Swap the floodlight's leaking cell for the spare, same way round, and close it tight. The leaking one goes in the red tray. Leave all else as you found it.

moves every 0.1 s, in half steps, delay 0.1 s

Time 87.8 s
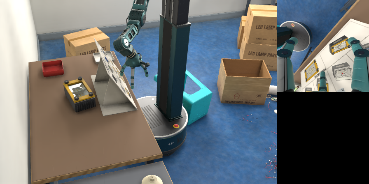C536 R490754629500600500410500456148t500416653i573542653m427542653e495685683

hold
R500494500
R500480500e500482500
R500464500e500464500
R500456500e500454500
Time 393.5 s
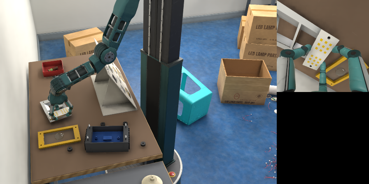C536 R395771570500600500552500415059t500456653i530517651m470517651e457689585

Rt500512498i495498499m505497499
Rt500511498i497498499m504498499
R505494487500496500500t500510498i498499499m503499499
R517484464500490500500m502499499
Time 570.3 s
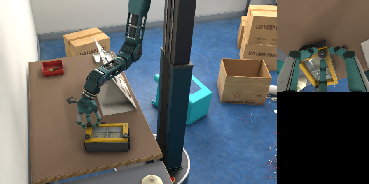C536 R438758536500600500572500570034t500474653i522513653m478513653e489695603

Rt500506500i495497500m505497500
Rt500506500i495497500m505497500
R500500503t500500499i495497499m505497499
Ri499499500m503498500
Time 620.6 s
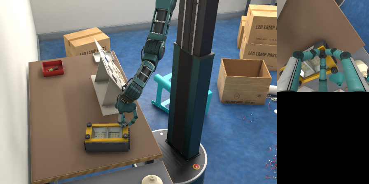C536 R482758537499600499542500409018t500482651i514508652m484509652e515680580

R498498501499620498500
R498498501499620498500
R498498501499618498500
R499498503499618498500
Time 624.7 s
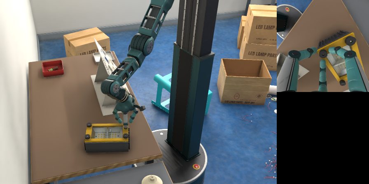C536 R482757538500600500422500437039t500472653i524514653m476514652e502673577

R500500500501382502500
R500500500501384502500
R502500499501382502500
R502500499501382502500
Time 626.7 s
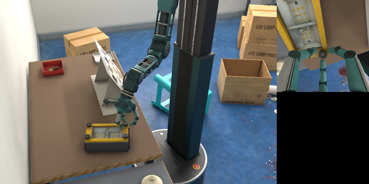C536 R482758537499600500563500577039t500472653i524514653m476514652e525695609

Rt500505500i496498500m503498501
Rt500506500i495497500
Rt500506500m504498500
Rt500506500i495497500m505497500
Rt500506500i495497500m505497500
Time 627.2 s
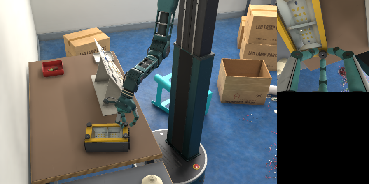C536 R482758537500600500563500577030t500478653i520512653m478512653e525695609

Rt500506500i495497500m505497500
Rt500500499i498499499m505497499
Rt500504498i497498498m503498498
Rt500511495i489494494m510494494
Rt500515494i484491492m515491492
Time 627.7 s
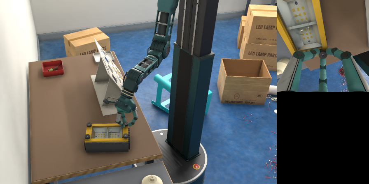C536 R482758537500600500563500577022t500481653i517510653m483510653e525695609

R501500502500506500500t500515493i484490491m515491492
R501500502500524500500t500513494i485491492m514492493
R501500502500548500500t500514494i484491492m515491492
R501498502501578497500t500516493i483490491m517490491
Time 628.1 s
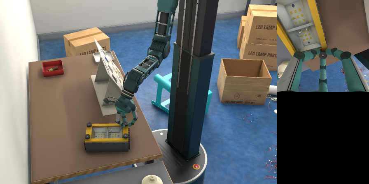C536 R482758537500600500572500570019t500483653i516509652m484509652e525695609

R501498502502600499500
R503498501500612500500t500518491i481489489m518489489
R503498501501616502500i480488488m520488488
R503498501500618500500i480488488
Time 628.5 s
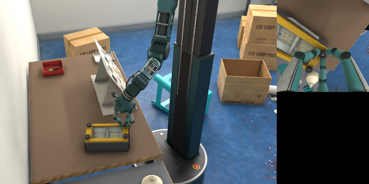C536 R482758537500600499600500505019t500483653i515509652m484509652e524693601

R502498499502618499500m519488488
R500498500502620499500
R500498500502618499500
R500498500502618499500
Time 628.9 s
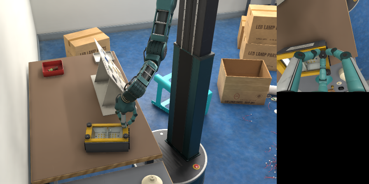C536 R482758537500600499569500428018t500483653i515509652m484509652e519686587

R500498500502618499500
R500498500502618499500
R500498500500618500500
R500498500499618498500
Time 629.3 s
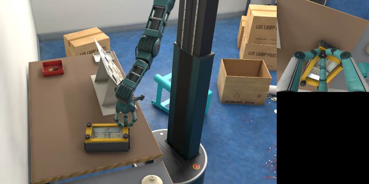C536 R482758537500600500492500400018t500483653i515509652m484509652e509674574

R498498501499618498500
R498498501500618500500
R498500501500618500500
R498500501500618500500
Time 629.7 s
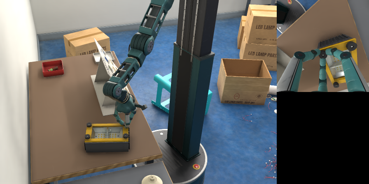C536 R482758537499600501419500441018t500483653i515509652m484509652e501671575

R498500501497618499500
R498500501498618501500
R499500503498618501500
R499500503498618501500
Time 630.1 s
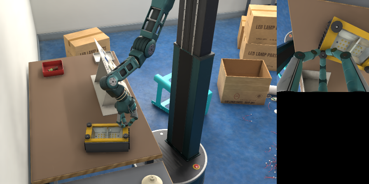C536 R482758537500600501402500522018t500483653i515509652m484509652e504682588

R499500503498618501500
R499500503499620503500
R499500503499618503500
R500500504499616503500
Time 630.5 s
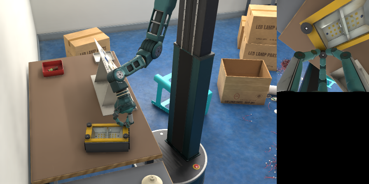C536 R482758537501600501452499588018t500483653i515509652m485509652e513691602

R500500504499612503500
R502500503499596503500
R501500502499574503500
R501500502499544503500
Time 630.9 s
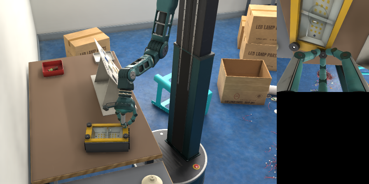C536 R482758537501600500524499597018t500483653i515509652m485509652e522695609

hold
hold
hold
Rt500509496i490493495m510494495
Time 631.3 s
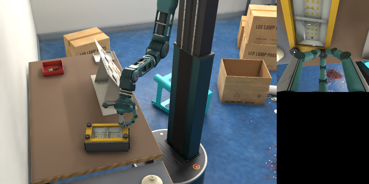C536 R482758537501600500536500593018t500483652i515509652m485509652e523695609

R502500503501494502500t500499500i499500500m501500500
R502500503501476502500i501500500m499500500
R499500503500456500500t500499500i501500500m499501500
R499498503500430500500t500499499i501501499m498501499
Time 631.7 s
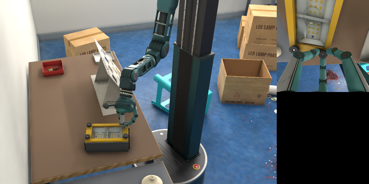C536 R482758537500600500526500597022t500481653i517510653m483510652e523695609

R499496503500408500500t500499499i502501499m498501499
R500496500500392500500t500492499i507504500m493504500
R499498498500384500500t500491499
R496498498500382500500m495503501
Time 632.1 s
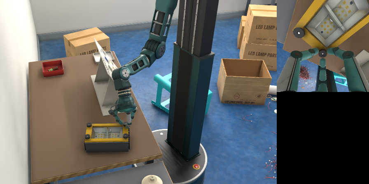C536 R482758538500600500459499591033t500475652i521512652m479512652e518693606

R496498498499382498500t500499500
R496498498501384497500
R499498498502382499500
R499498498501382502500
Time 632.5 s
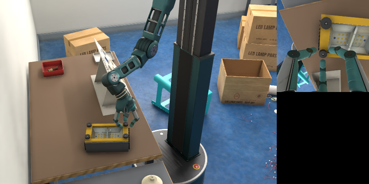C536 R482757537500600500404500530040t500471652i524514653m476514652e507686594

R500500500500384500500
R500500500502382499500
R500498500503382501500
R499498498501382502500
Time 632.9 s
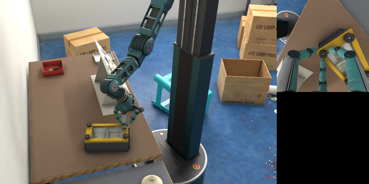C536 R482758537500600499415500448040t500472652i524514653m476514652e501675580

R500498500501382502500
R502498499501382502500
R502500499501382502500
R499500498500382500500
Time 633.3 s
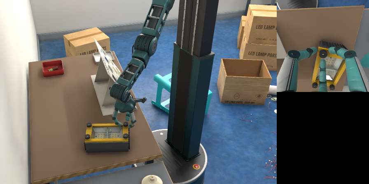C536 R482757537500600500483500401040t500472652i524514653m476514652e505672573

R500502500500382500500
R500502500499382503500
R500500500499382503500
R500500500498382501500
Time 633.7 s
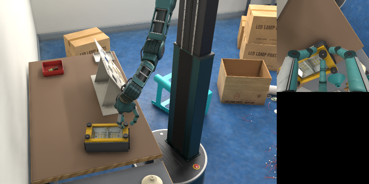C536 R482757537501600500563500422040t500472652i524514653m476514652e515681581

R503500501498382501500
R501500502498382501500
R500500500498382501500
R500500500497384499500
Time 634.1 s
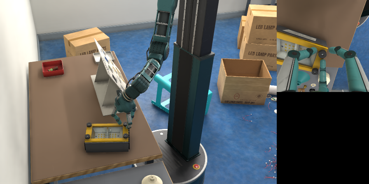C536 R482757537501600501600499496040t500472652i524514653m476514652e523691595

R500502500497386499500
R500502500496400500500
R499504498496418500500
R499504498498448501500
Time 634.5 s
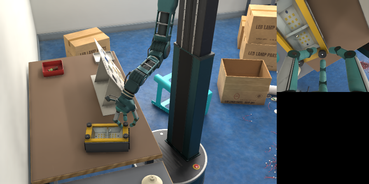C536 R482758538500600501575500566040t500472652i524514653m476514652e525695607

R498504501498476501500
R500502500
hold
hold
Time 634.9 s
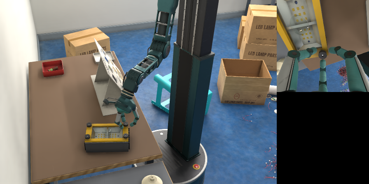C536 R482758537500600500563500578040t500472652i524514653m476514652e525695609

hold
Rt500503500i496498500m503498500
Rt500504500i495497500m504498500
Rt500504500i495497500m504498500
Rt500504500i495497500m504498500
Rt500504500i495497500m504498500
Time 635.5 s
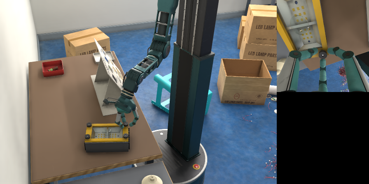C536 R482758537500600500563500578031t500475652i520512653m479512652e525695609

Rt500504500i495497499m504498500
Rt500504500i499499499m504497500
Rt500504500m504497500
R500500500500506500500t500505498i492495496m507496496
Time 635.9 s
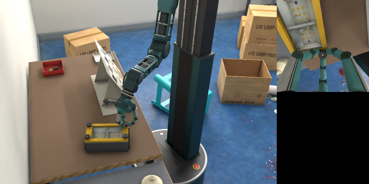C536 R482758537500600500563500578023t500480652i517510653m483510653e525695609

R500500500502524499500t500512494i482489490m516491490
R501500502502546499500t500515492i478488487m520489487
R500498500500574500500i480489488
R500498500500598500500
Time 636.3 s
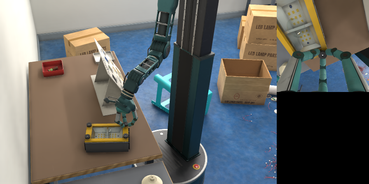C536 R482758537500600500575500566019t500481652i515509652m485509652e525695608

R500498500500612500500t500516492i479488488m521488487
R500498500500616500500t500518490i477487485m523487485
R500498500501618502500t500520489i475485483m526485482
R500498500501618502500
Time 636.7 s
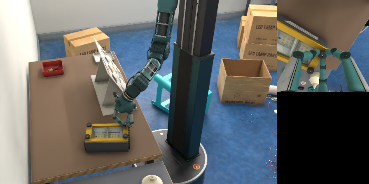C536 R482758537501600500600499497018t500482651i514508652m485509652e523692598

R500496500502618499500
R500496500502618499500
R500498500502618499500
R498498501500618500500
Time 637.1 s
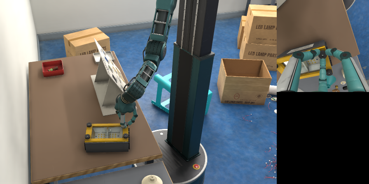C536 R482758537500600500563500422018t500482651i514508652m485509652e517683583

R498496501500618500500
R498496501500618500500
R498498501500618500500
R499498503500618500500
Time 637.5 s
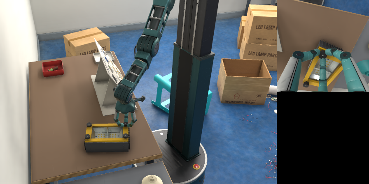C536 R482758537500600500483500401018t500482651i515508652m485509652e507672573

R499496503499618498500
R499498503499618498500
R499498503499618498500
R499498503498620501500
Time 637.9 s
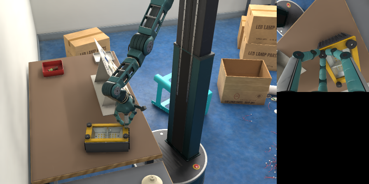C536 R482758537500600501415500447018t500483651i515508652m485509652e501673577

R499498503498620501500
R501498502498620501500
R501498502498620501500
R501498502498620501500
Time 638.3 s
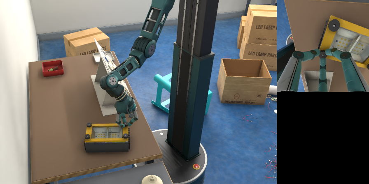C536 R482758537500600501404500529018t500482651i515509652m485509651e505684591

R501498502498622501500
R501498502498622504500
R501498502498620504500
R502498499498616504500i474485482m523487484
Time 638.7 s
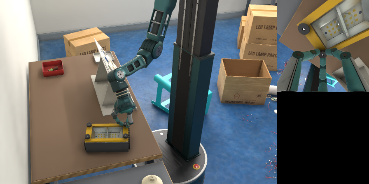C536 R482758538501600502458499591018t500481652i515509652m486508651e515692604

R499500498498600504500
R498500497498582504500m522488486
R494500497498550504500
Rt500522488i472483481m520488486
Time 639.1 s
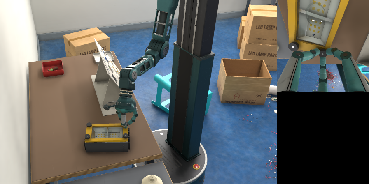C536 R483758537501600501527499596018t500481652i516509652m488507650e523695609

hold
Rt500521489i474483482m523487485
Rt500517491i479486486m519489488
Rt500507497i491495496m508496496
Rt500499500i501500500m500500501
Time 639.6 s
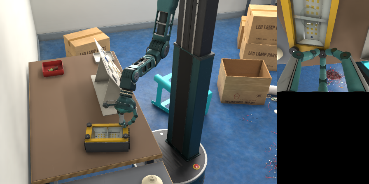C536 R482758537500600500535500594018t500481651i515509652m486508651e523695610

Rt500499500m499500500
Rt500498500i501501500m499500500
R500502500t500498500i502501500m499501499
Rt500495500i505503500m496502500
Rt500494500i507504500m492504500
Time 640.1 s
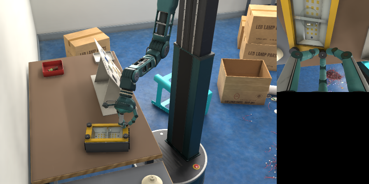C536 R482758537500600500536500593025t500478652i518510653m483510652e523695610

hold
Rt500497501
R500498500m498501501
R500488500
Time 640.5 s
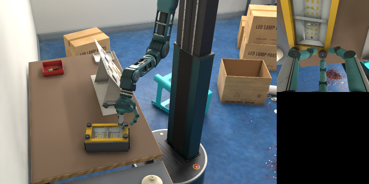C536 R482758537500600500536500593039t500472652i524514653m476514652e523695610

R500476500
R500470500
R501470502
R501478502
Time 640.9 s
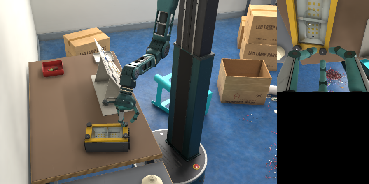C536 R482753537500600500536500593040t500472653i524514653m475514653e524695610

hold
hold
hold
B503500500
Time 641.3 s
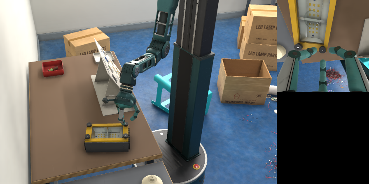C536 R482751538500600500536500593040t500472653i524514653m475514653e524695610

B513500500
B525500501
B528500507
B518501510
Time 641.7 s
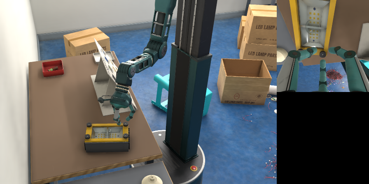C536 R475751536500600499537501593040t500472653i524514653m475514653e519695608

hold
hold
hold
hold
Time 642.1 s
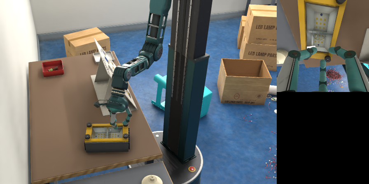C536 R474752532500600500535500594040t500472653i524514653m475514653e515695604

hold
hold
hold
hold
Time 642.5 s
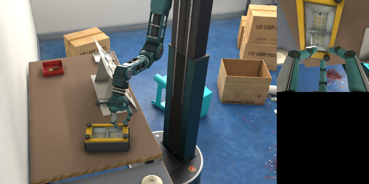C536 R473752532500600500536500593040t500472653i524514653m475514653e516695605

hold
hold
R496500500500478500500t500496500i503502500m497502500 B500500500
R489500497500452500500t500491500i508505500m493504500
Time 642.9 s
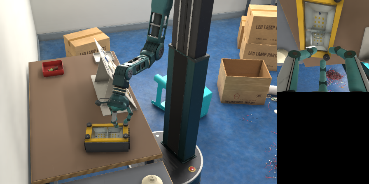C536 R474751533500600500535500594040t500472653i524514653m475514653e516695605

R485498495500424500500t500486500i512507500m488507500
R486498496500406500500t500484500i515509500m486508500
R485496495500394500500t500483500i516509500m485509500
R484494496500390500500t500483500i516509500m484509500
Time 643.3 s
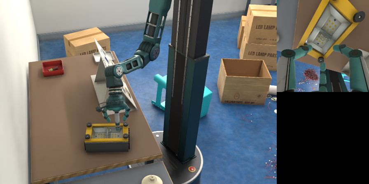C536 R471751532500600500478500598072t500455653i538522653m462522653e510694602

R483494494500390500500t500483500i516509500m484509500
R483496494500390500500t500483499i516509499m484509499
R483496494502390499500t500483499i515509499m484509499
R484496496502390499500t500484500i515509499m484509499
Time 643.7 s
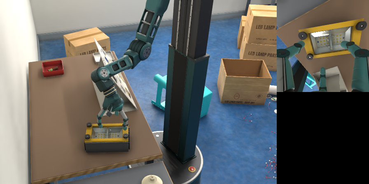C536 R468750531499600500415500552118t500432652i558534653m442533653e499687591

R484496496500390500500t500488501i512507500m488507500
R485498495500390500500t500492500m493504500
R485498495499390503500
R485500495498390504500
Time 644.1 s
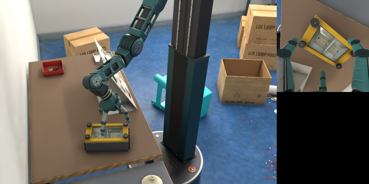C536 R465750530499600499403499475148t500416653i573542652m427542652e489674577

R486502496497392506500
R488502495498390508500
R488502495500390507500
R485502495503390505500
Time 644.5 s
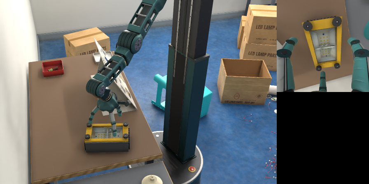C536 R462750529497600495450495414148t500415652i573542653m427542652e488665567

R485504495505390504500
R484504493506390503500
R485504495506390503500
R484504493505390501500
